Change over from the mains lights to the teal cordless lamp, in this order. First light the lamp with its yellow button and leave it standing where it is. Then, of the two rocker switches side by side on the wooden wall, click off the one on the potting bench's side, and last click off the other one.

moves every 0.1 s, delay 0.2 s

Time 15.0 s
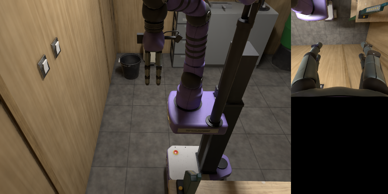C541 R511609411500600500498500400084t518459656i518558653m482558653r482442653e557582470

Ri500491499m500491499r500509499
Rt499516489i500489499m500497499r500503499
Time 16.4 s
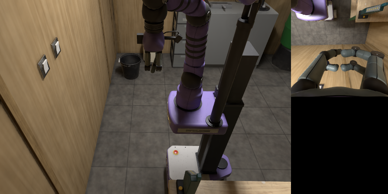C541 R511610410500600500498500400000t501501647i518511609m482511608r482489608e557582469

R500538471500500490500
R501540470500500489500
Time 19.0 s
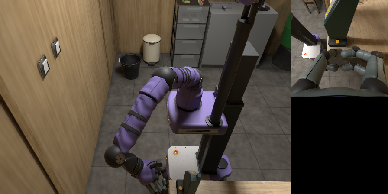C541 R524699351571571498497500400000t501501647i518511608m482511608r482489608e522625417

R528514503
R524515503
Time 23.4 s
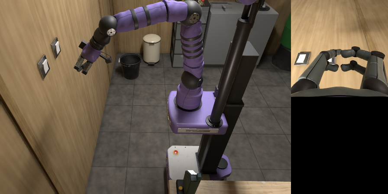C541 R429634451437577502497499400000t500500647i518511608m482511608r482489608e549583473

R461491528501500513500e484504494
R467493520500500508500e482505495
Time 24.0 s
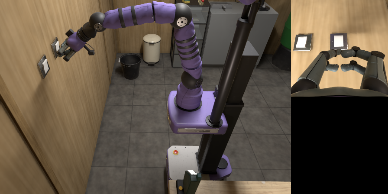C541 R406628468422562502497500400000t500500647i518511608m482511608r482489608e539585471

R500500500
R498502500
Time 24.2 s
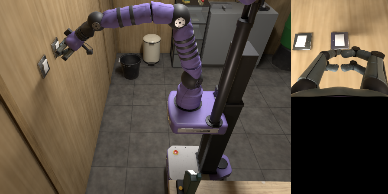C541 R406628468421562502497500400000t500500647i518511608m482511608r482489608e538586471

R494509500
R487517500
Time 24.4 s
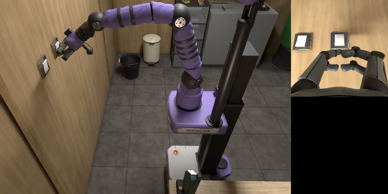C541 R406628468421562502497500400000t500500647i518511608m482511608r482489608e538586471

R475525500
R466527501
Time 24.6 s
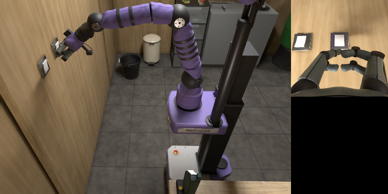C541 R405628468421562502497500400000t500500647i518511608m482511608r482489608e537586471

R469520501
R478508501
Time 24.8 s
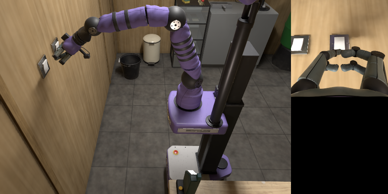C541 R399635468421562502497500400000t500500647i518511608m482511608r482489608e532588469

R485500500
R489500500
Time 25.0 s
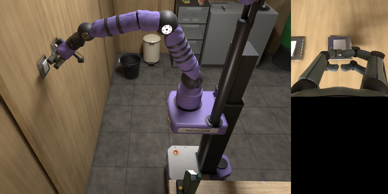C541 R392640469422562502497500400000t500500647i518511608m482511608r482489608e524592468

R494500500
Rt500498501
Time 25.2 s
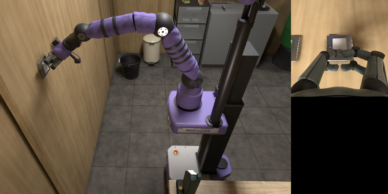C541 R389640469421562502497500400000t500500647i518511608m482511608r482489608e521594468

hold
Rt499497501
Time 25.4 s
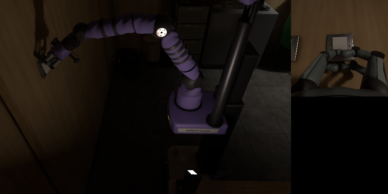C541 R388640469422562502497500400000t501502646i518511608m482511608r482489608e520594468

R497501499
R506501503t498497501
R516501509
R523500525
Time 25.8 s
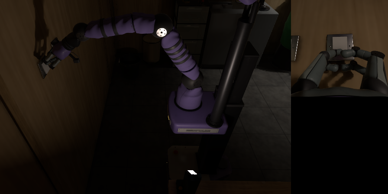C541 R388640469422562502497500400000t501501646i518511608m482511608r482489608e520594468

R524499540t500501500
R518500549
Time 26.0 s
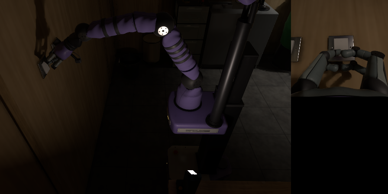C541 R391640471421562502497500400000t500499647i518511608m482511608r482489608e523592470

R512500552t501501500
R505500552
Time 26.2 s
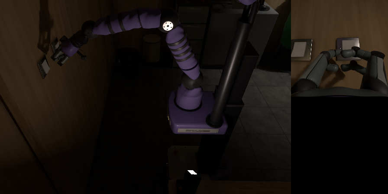C541 R396640479421561502497500400000t499499647i518511608m482511608r482489608e528589474

R498500551
R487500548e484508518
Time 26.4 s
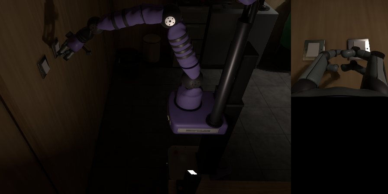C541 R399640490421562502497500400000t500500647i518511608m482511608r482489608e531588480

R480501542
R478501525
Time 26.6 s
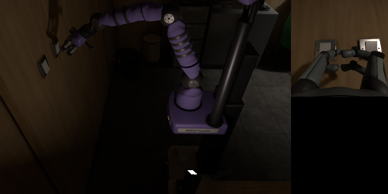C541 R399640502421562502497500400000t500500647i518511608m482511608r482489608e530588485

R481499510
R485499502
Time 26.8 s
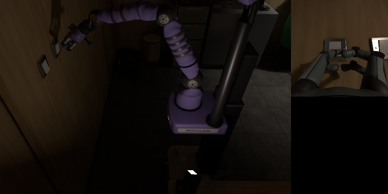C541 R395640511421562502497500400000t500500647i518511608m482511608r482489608e525591489

R489500501
R494500500
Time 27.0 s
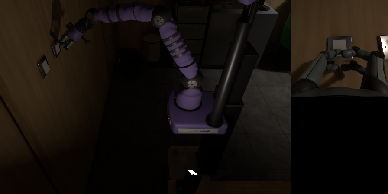C541 R391640514422562502497500400000t500500647i518511608m482511608r482489608e520593491

R495500498500500501500
hold
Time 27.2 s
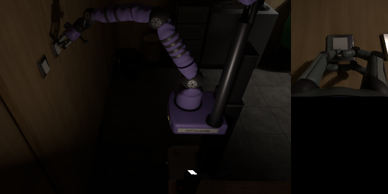C541 R389640515422562502497500400000t501502646i518511608m482511608r482489608e518595491

R496501498t498497501
R497500498
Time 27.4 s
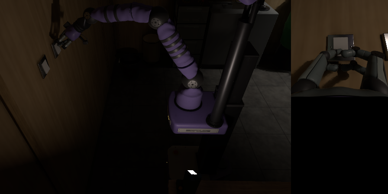C541 R389640515421562502497500400000t502502646i518511608m482511608r482489608e518595491

R504499498t498496501
R513497498t498496501
R527492500t499499500
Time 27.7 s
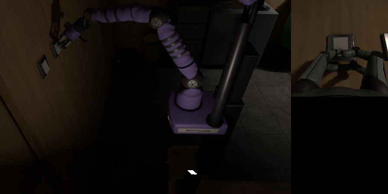C541 R389640515421562502497500400000t501502646i518511608m482511608r482489608e518595491

R537484500t500501500
R539480499
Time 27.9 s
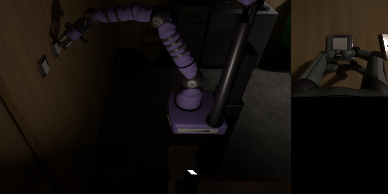C541 R391640514421561502497500400000t500499647i518511608m482511608r482489608e521593491

R538478498
R536477499
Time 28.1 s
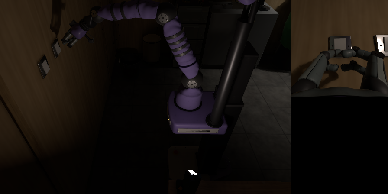C541 R399636514421561502497500400000t499499647i518511608m482511608r482489608e529589490

R533476500
R525481501
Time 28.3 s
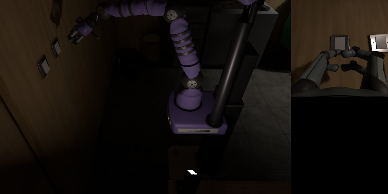C541 R407632513421561502497500400000t500500647i518511608m482511608r482489608e537585489

R516488501
R508494500
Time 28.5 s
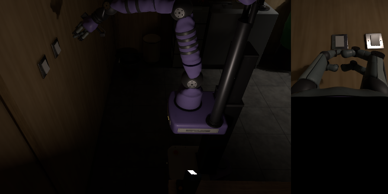C541 R415626513421561502497500400000t500500647i518511608m482511608r482489608e544583488

hold
R500500500
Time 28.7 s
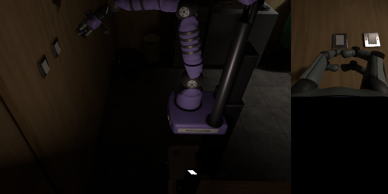C541 R419623513421561502497500400000t500500647i518511608m482511608r482489608e548582487

hold
Rt501500500i500500501m500500501r500500501
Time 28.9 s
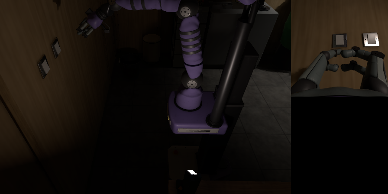C541 R419623513421561502497500400000t500500647i518511608m482511608r482489608e549582487

Rt503490503i500503511m500504511r500496511
Rt508467507i500520531m500520531r500480531
